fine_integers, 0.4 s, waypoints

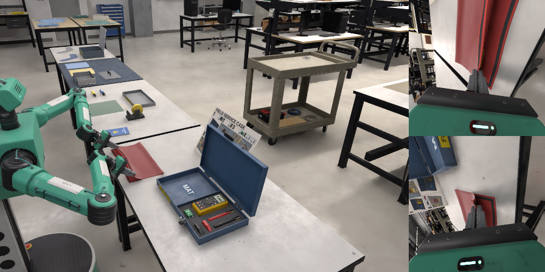R 542 -148 31, 77 6 -64, -64 -5 -77, 2. L 518 174 29, 76 5 -65, -64 -5 -76, 2. Base. Camera 319 -1487 942, 38 80 -46, 91 -42 2
54155,-14763,3145,-17514,16251,-7541,225,51791,17376,2886,-17555,16381,-7620,229,0,0,0

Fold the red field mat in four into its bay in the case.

54141,-14764,3192,-17507,16250,-7556,0,51799,17359,2941,-17515,16355,-7625,0,2,2,0
